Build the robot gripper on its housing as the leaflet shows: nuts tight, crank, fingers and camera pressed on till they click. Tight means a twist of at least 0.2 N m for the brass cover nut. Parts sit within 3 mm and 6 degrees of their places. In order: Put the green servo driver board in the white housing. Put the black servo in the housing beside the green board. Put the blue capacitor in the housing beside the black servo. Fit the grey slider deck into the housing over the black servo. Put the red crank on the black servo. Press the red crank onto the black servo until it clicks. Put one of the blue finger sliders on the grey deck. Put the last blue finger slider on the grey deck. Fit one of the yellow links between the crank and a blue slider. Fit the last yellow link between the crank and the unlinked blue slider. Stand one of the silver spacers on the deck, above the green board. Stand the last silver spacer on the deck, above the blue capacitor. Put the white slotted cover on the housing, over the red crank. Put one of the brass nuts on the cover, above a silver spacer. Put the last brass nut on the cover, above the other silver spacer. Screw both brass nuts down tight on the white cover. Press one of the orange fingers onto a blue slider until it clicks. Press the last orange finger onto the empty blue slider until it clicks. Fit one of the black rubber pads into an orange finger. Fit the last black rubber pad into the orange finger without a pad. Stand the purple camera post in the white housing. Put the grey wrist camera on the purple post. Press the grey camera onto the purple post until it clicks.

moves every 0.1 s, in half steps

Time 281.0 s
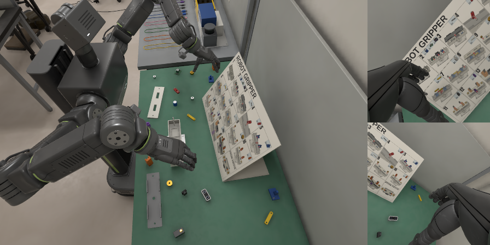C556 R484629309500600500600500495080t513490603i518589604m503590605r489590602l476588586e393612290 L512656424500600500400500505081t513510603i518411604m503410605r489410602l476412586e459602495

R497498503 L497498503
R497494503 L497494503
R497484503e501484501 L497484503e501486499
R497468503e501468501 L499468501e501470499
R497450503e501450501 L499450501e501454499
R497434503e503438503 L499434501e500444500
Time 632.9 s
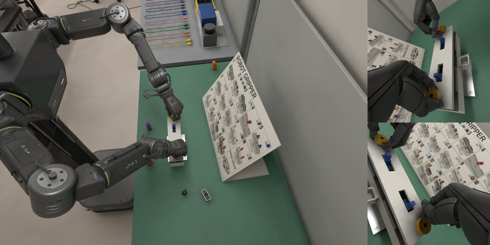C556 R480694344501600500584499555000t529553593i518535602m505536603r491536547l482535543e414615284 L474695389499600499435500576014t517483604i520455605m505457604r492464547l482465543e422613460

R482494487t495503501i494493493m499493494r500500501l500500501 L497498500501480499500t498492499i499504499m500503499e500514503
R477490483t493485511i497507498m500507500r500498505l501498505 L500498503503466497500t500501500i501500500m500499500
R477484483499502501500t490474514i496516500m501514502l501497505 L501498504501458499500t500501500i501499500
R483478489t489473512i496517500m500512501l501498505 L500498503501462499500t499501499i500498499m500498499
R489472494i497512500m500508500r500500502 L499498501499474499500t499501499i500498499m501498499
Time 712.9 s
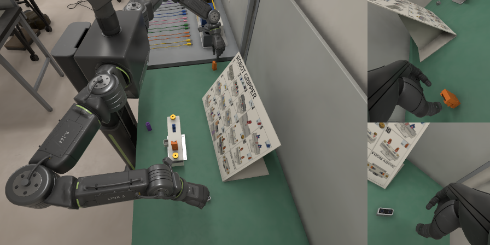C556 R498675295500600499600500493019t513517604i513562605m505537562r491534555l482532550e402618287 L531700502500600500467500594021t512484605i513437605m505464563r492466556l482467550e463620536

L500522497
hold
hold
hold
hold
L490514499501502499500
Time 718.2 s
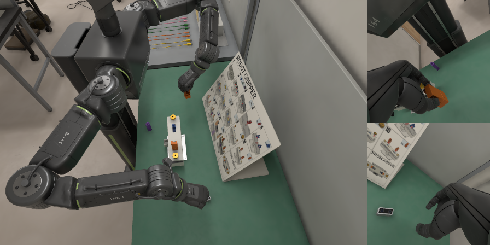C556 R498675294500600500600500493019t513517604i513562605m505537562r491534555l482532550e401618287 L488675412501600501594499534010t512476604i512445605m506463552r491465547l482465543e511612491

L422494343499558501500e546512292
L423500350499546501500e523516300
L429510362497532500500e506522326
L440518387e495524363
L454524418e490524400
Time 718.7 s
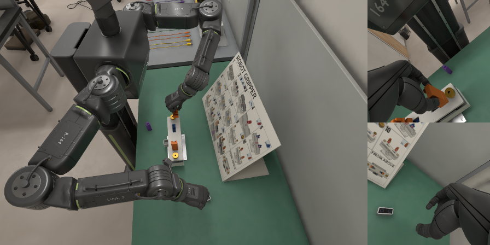C556 R498675294500600500600500493019t513517604i513562605m505537562r491534555l482532550e402617287 L476676386501600501599499510010t512476604i512445605m506463552r491465547l482465543e516614456

L470524448
L483522472
L491516489
hold
hold
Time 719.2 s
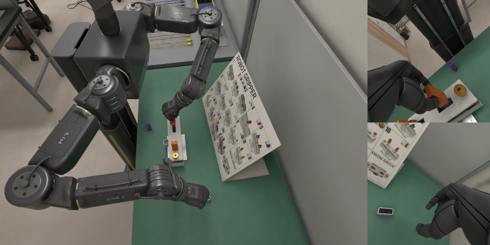C556 R498675294500600500600500493019t513517604i513562605m505537562r491534555l482532550e402618287 L473680380500600500600500510010t512476604i512445605m506463552r491465547l482465543e515617449

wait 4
L499500504
hold
hold
hold
L499502504
L500504506500498500500
L501508504
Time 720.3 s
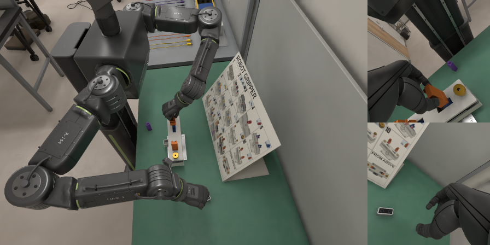C556 R498675294500600500600500493019t513517604i513562605m505537562r491534555l482532550e402618287 L474680381500600500600500510010t512476604i512445605m506463552r491465547l482465543e515617449

L500510503
hold
hold
hold
hold
L499502504
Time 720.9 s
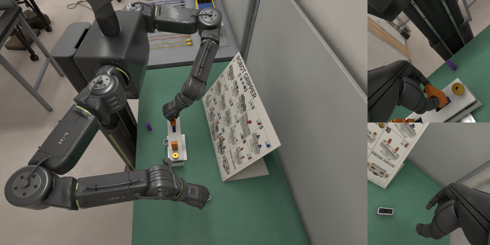C556 R498675294500600500600500493019t513517604i513562605m505537562r491534555l482532550e402618287 L474682381500600500599500510010t512476604i512445605m506463552r491465547l482465543e515618449

L500506503
L499508501
L499510501
hold
hold
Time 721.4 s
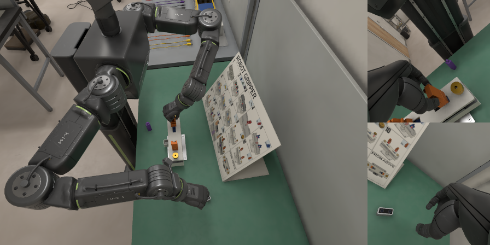C556 R498675294500600500600500493019t513517604i513562605m505537562r491534555l482532550e402618287 L474683381500600500599500510010t512476604i512445605m506463552r491465547l482465543e515619449

hold
hold
L497506503
L497510503
L497512503
L499510501
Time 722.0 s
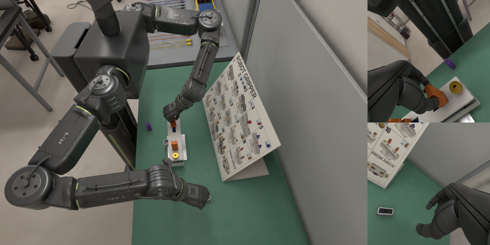C556 R498675294500600500600500493019t513517604i513562605m505537562r491534555l482532550e402618287 L474684381500600500599500510010t512476604i512445605m506463552r491465547l482465543e515620449

hold
L499504501
hold
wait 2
Lt502479493i503520493m500500502r500499501l501501501
Lt505466484i507532484
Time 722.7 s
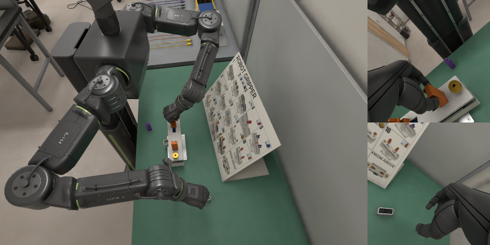C556 R498675294500600500600500493019t513517604i513562605m505537562r491534555l482532550e402618287 L474685381500600500599500510010t512476604i512445605m506463553r491465547l482465543e515621449

Lt506460476i508538476m500500501
L497502503t506460476
L497504503i509539476m500500499r500500499l500499499
L497508503t506462478i508540475
L499510501
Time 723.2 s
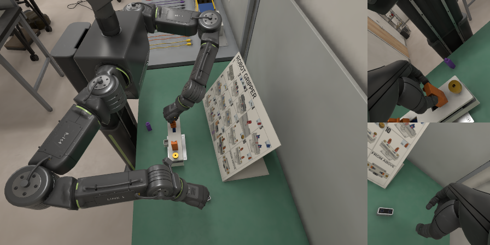C556 R498675294500600500600500493019t513517604i513562605m505537562r491534555l482532550e402618287 L474686381500600500599500510007t512473603i513443605m506463553r491464547l482465543e515621449

L499514501
L499516501
L497516503
L497516503
L497514503
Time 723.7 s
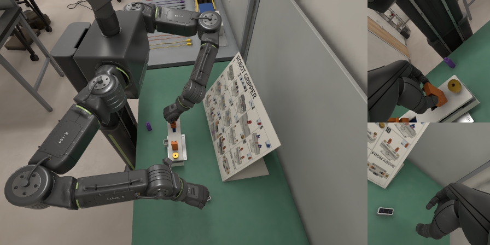C556 R498675294500600500600500493019t513517604i513562605m505537562r491534555l482532550e402618287 L474686381500600500599500511007t512473603i513444605m506463553r491464547l482465543e515622449

L497508503
L497504503e500496497
L497498503
L497496503
L497496503
hold
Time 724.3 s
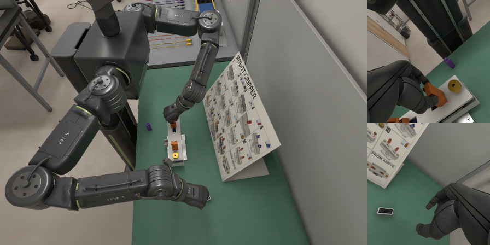C556 R498675294500600500600500493019t513517604i513562605m505537562r491534555l482532550e402618287 L474686381500600500599500511007t512473603i513443605m506463553r491464547l482465543e515621449

hold
hold
Lt505470485i506533485
Lt501489497i501512497
Lt500501500i500499500
Lt500501500
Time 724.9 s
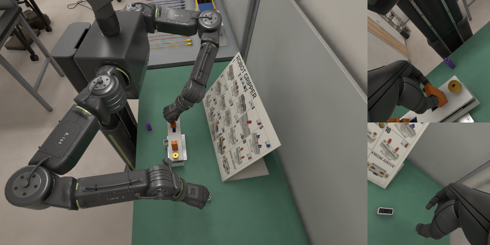C556 R498675294500600500600500493019t513517604i513562605m505537562r491534555l482532550e401618287 L474686381500600500599500510009t512475604i512443605m506463553r491464547l482465543e515621449

Lt500501500i500498500
L499498501t500501500i500498500
L499494501t500505500i500495500m500500501r500501501l500501501
L499486501t501508500m500501505r500502503l500500502
L499474501t501506500i500498500m500501506r500501505l500501503
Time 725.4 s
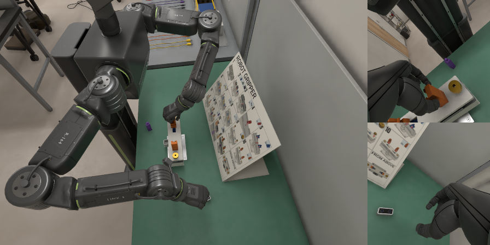C556 R498675294500600500600500493019t513517604i513562605m505537562r491534555l482532550e402618287 L474685381500600500599500510018t512481604i512437605m506463555r491465548l482465544e515620449

L497462503t501503500i500501500m500501506l501503503
L497446503m500500504r500500502l501502504
L499436501m500500503r500500502e500462503
L499442493l500500502
L500460486r500500502
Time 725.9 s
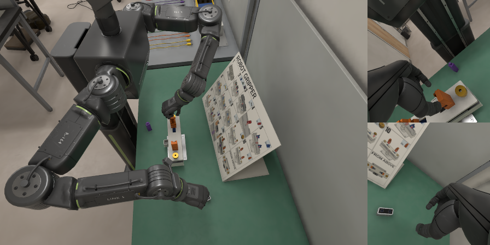C556 R498675294500600500600500493019t513517604i513562605m505537562r491534555l482532550e402617287 L474676381501600500599499510020t512484604i512438605m506464562r491466553l482467549e515615450

L499478484r500500502l500500501
hold
hold
hold
hold
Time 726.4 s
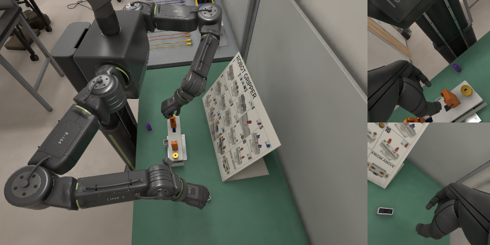C556 R498675294500600500600500493019t513517604i513562605m505537562r491534555l482532550e402617287 L474673378500600500599500510020t512484604i512438605m506464562r492466555l482467550e515614448

L507500521500490500500
L517504542499480499500
L531506573497464497500
L544510600497452497500e505482634
L551510621496442496500e494478663
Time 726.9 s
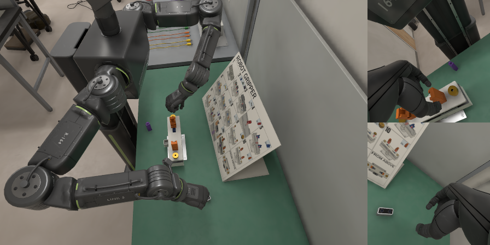C556 R498675294500600500600500493019t513517604i513562605m505537562r491534555l482532550e402617287 L478674386502600499597499525020t512484604i512438605m506464562r492466555l482467550e517613460

L557512633496438496500e478478681
L559512637496436496500e460482691
L560514638496434496500e441488687
L563514638494436497500e423496680
L564514637494438497500e407500673
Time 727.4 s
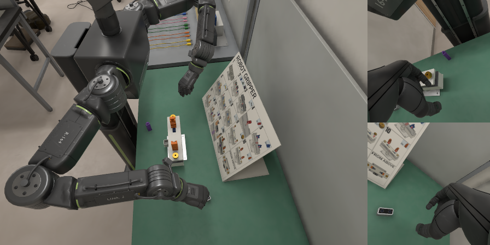C556 R498675294500600500600500493019t513517604i513562605m505537562r491534555l482532550e401618287 L491677414505600497576498565020t512484604i512438605m506464562r492466555l482467550e509609495

L566516638494440497500
L567516637496442496500
L571518635496444496500
L574520635497446494500
L577520633497448494500e390518583
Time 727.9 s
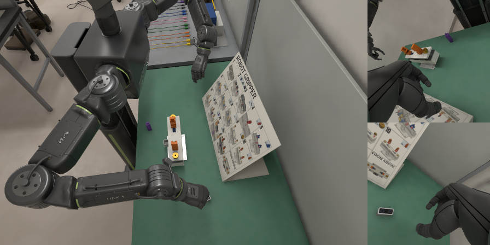C556 R498675295500600500600500493019t513517604i513562605m505537562r491534555l482532550e402618287 L505680439509599495547500588020t512484604i512438605m506464562r492466555l482467550e488613523

L581522631497450494500e400514567
L588524624497452494500e421512548
L597526616496454493500e444512531
L611530596497454492500
L625534573497456492500
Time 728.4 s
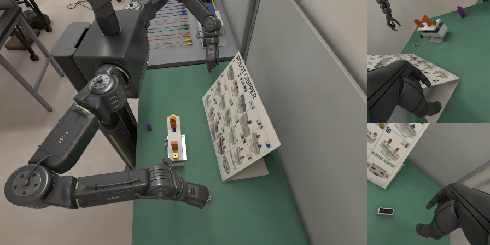C556 R498675295500600500600500493019t513517604i513562605m505537562r491534555l482532550e402618287 L523685460514599495517502598020t512484604i512438605m506464562r492466555l482467550e474615532

L636536545500458492500
L643536523501462490500
L647536505503466489500e582508449
L647538494503468489500
L646546487503470489500
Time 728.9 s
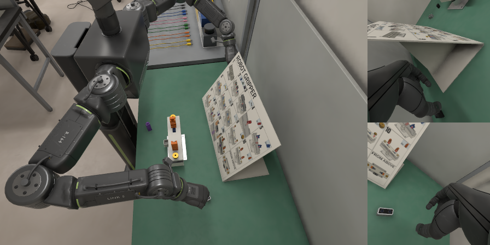C556 R498675295500600499600500493019t513517604i513562605m505537562r491534555l482532550e402618287 L550692464519598500493502600020t513484604i512438605m506464562r492466555l482467550e484618525

L639554482504474490500
L613566483504480490500
L583574484503484492500
L551570488
L524560493e522536466
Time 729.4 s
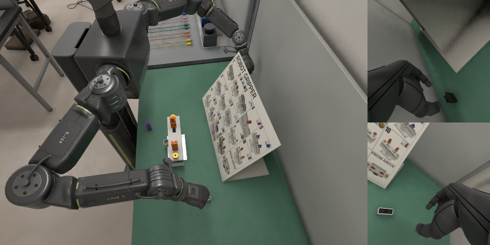C556 R498675294500600499600500493019t513517604i513562605m505537562r491534555l482532550e401618287 L568703462523597504482500598020t513484604i512438605m506464562r492466555l482467550e497626513

L510538496e513522479
L503522497
L500508497501500499500
hold
hold
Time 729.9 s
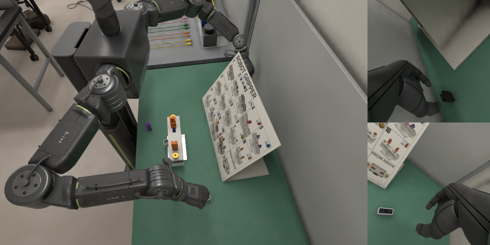C556 R498675295500600500600500493019t513517604i513562605m505537562r491534555l482532550e401618287 L569708462524597504481500598020t513484604i512438605m506464562r492466555l482467550e499629511

hold
hold
hold
hold
L499498499
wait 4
L497516503500506500500
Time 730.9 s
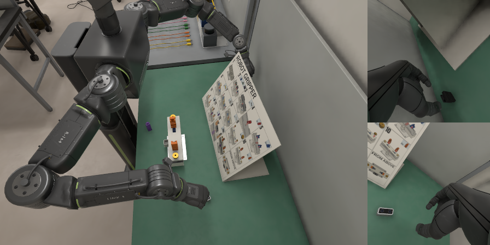C556 R498675295500600500600500493019t513517604i513562605m505537562r491534555l482532550e402618287 L569708461524597505481500598020t513484604i512438605m506464562r492466555l482467550e499629510

L499532504500512500500
L499548504
L497554503
L499548501
L497536500
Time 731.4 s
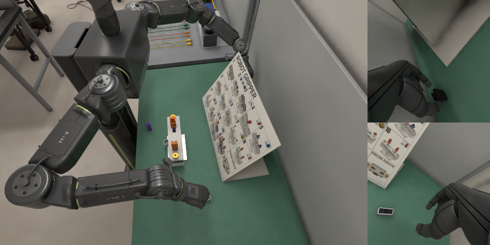C556 R498675295500600500600500493019t513517604i513562605m505537562r491534555l482532550e402618287 L569716462524597503486500599020t513484604i512438605m506464562r492466555l482467550e499635508

L497522500
hold
hold
hold
hold
Lt500498500i500502500
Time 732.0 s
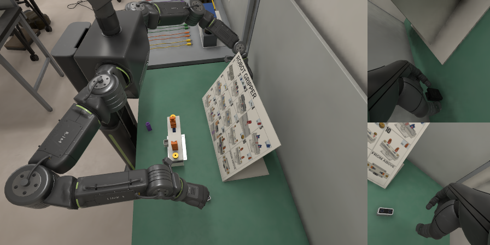C556 R498675295500600500600500493019t513517604i513562605m505537562r491534555l482532550e401618287 L569719462524597503486500599020t513484604i512438605m506464562r492466555l482467550e499637506

Lt500496500i500504500
Lt500496500
Lt500496500i500504500
Lt500497500i500504500
Lt500497500i500504500
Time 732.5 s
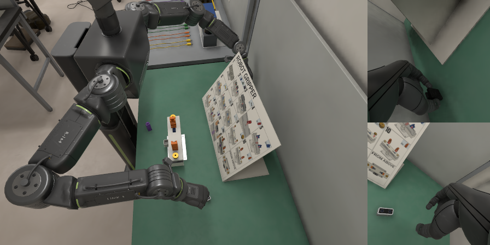C556 R498675295500600500600500493019t513517604i513562605m505537562r491534555l482532550e401618287 L569719462524597503486500599012t513479604i513443605m506464562r492466555l482467550e499637506

Lt500497500i500504500
Lt500496500i500504500
Lt500499500i500502500
Lt500494498i501506498m500499498r500500499l500500499
Li501507498m500500497r500500498l501500498
Lt500492498i501508498
